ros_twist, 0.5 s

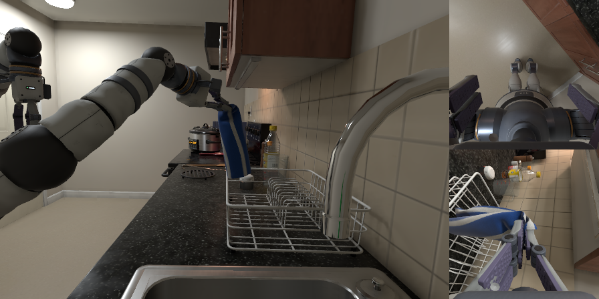R 660 -311 1255, 95 12 -29, 29 1 96, 2. L 281 0 1156, 0 0 -100, 0 -100 0, 120. Camera 156 -798 1221, 72 68 -13, 69 -73 3

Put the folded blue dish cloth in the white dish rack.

right_twist: {linear: {x: 0.128, y: -0.027, z: -0.019}, angular: {x: 0.08, y: -0.57, z: 0.25}}
right_gripper: {position: 0.000}
left_twist: {linear: {x: 0.000, y: 0.000, z: 0.000}, angular: {x: 0.00, y: 0.00, z: 0.00}}
left_gripper: {position: 0.120}
